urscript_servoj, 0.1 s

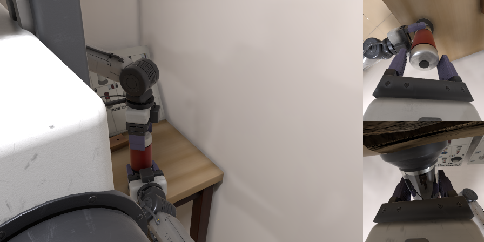R joints 32 -7 -87 67 -101 -11 -45, 370 307 76, 33 94 -8, -94 33 0, 59. L joints 62 68 -82 129 70 -83 -164, 371 304 198, 0 0 -100, 70 71 0, 71. Torso joints 580. Base. Camera 29 -279 692, 53 65 -55, 79 -61 5
servoj([0.5595, -0.1192, -1.5221, 1.1650, -1.7615, -0.1926, -0.7907]) # right
rq_move(94) # right
servoj([1.0800, 1.1918, -1.4275, 2.2509, 1.2302, -1.4423, -2.8547]) # left
rq_move(63) # left
set_torso([0.580])
set_base([0.000, 0.000, 0.0000])

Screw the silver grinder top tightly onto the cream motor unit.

servoj([0.5560, -0.1212, -1.5216, 1.1603, -1.7602, -0.1882, -0.7943]) # right
rq_move(121) # right
servoj([1.0559, 1.1972, -1.4011, 2.2555, 1.2276, -1.4500, -2.5618]) # left
